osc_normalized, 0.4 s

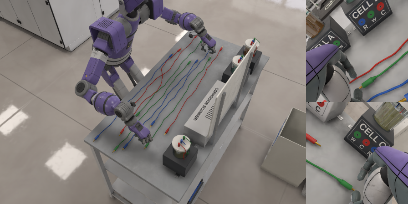R 493 -480 49, 0 -8 -100, 100 4 0, 13, tips 17 26 106, 18 64 107, 6 44 73, -10 40 66. L 454 321 49, 0 8 -100, -100 -4 0, 12, tips 17 -27 106, 18 -64 107, 6 -44 74, -10 -40 65. Base. Camera 1019 -1069 1331, -38 50 -78, 82 57 -3

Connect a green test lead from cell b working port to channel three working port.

[0.006, 0.006, -0.017, 0.000, 0.000, 0.000, 0.84, 0.003, 0.044, -0.005, 0.004, -0.014, -0.004, 0.000, -0.003, -0.001, 0.000, 0.000, -0.001, 0.020, -0.007, -0.027, 0.000, -0.021, 0.000, 0.77, 0.000, -0.020, -0.002, -0.001, 0.001, 0.000, 0.001, 0.001, 0.007, 0.000, 0.007, 0.001, 0.000, 0.000, 0.000]
